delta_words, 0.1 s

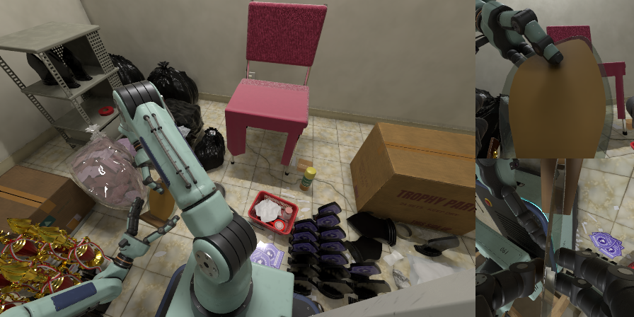R -299 667 448, 47 58 -67, 34 58 74, 4, tips 0 -19 175, 15 8 177, -15 7 177. L -330 730 377, 41 -19 89, 91 2 -41, 152, tips 0 92 177, 15 -91 178, -15 -91 178. Camera 1095, 0 74 67, 100 0 0

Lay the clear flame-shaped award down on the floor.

R up 1 tipaway 0 close 4t500525488i500479489m500480490 L right 9 down 3 away 18 tipaway 0
